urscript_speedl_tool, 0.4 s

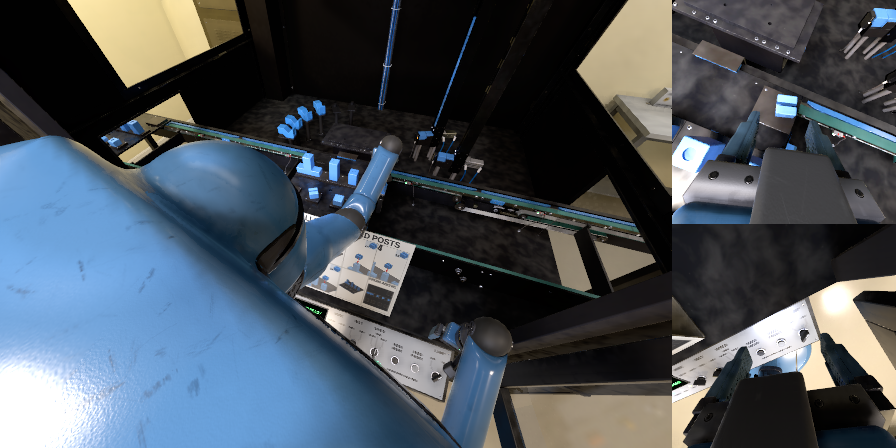R 334 741 112, 5 100 7, 81 0 -58, 94. L 195 603 791, 7 75 65, 99 0 -11, 64. Base. Head 51 53. Camera 854, 0 80 60, 100 0 0

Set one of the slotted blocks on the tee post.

speedl(in_tool([0.000, 0.000, 0.000, 0.00, 0.00, 0.00]), a=5) # right
rq_move(0) # right
speedl(in_tool([0.025, 0.017, 0.049, 0.09, 0.33, -0.10]), a=5) # left
rq_move(82) # left
set_base([0.000, 0.000, 0.000])
set_head([0.00, 0.00])
